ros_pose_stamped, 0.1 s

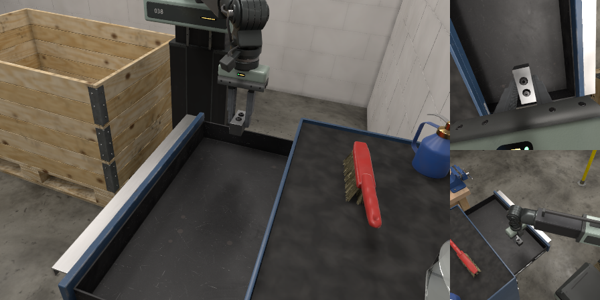R 622 395 1015, 0 0 -100, 1 -100 0, 30. Camera 1358 575 1456, -78 -23 -58, -31 95 6
pose: {position: {x: 0.6219, y: 0.3954, z: 1.0153}, orientation: {x: -1.000, y: -0.003, z: 0.000, w: 0.001}}
gripper: {position: 0.0303}

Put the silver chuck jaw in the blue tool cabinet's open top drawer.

pose: {position: {x: 0.6221, y: 0.3955, z: 0.9888}, orientation: {x: -1.000, y: -0.003, z: 0.000, w: 0.001}}
gripper: {position: 0.0000}
